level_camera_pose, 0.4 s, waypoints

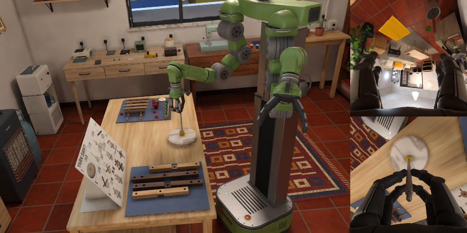R -46 835 1536, 0 100 0, -49 0 -87, 3, tips 18 -8 146, 18 11 146, -18 5 145, -18 -4 145. L 326 562 883, -30 70 -65, 91 0 -41, 126, tips 18 74 147, 18 -74 147, -18 -74 147, -18 74 147. Base. Camera 1032, -4 50 87, 100 7 0
R488709634500600500451500413003t500500500i500500500m500500500r500500500 L581640471470570435591500459126t500500500i500500500m500500500r500500500 B500500500

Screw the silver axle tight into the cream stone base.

R492709636500600501401500488000t501527484i500465478m500468478r500533477 L581641471470570435591501458126
